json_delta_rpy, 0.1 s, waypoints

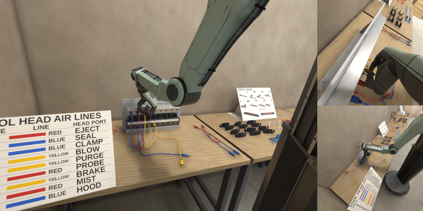R 540 -319 141, 34 13 -93, -72 -61 -35, 0, tips 23 43 128, 25 67 130, 8 54 77, -13 51 68. Base. Camera 103 386 491, 41 -85 -32, -89 -45 6

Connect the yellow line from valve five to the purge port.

{"arm": {"position": {"x": 7.6, "y": -5.2, "z": 0.9}, "rotation": {"roll": -0.1, "pitch": -0.2, "yaw": 0.1}, "thumb": {"thumb_x": 3.1, "thumb_y": 18.6, "thumb_z": -9.8}, "index": {"index_x": 3.9, "index_y": -18.6, "index_z": -11.9}, "middle": {"middle_x": 0.0, "middle_y": -0.5, "middle_z": -0.6}, "ring": {"ring_x": 0.0, "ring_y": 0.6, "ring_z": -0.4}}, "base": {"forward": 0.1, "left": 0.0, "turn_left": 0.0}}
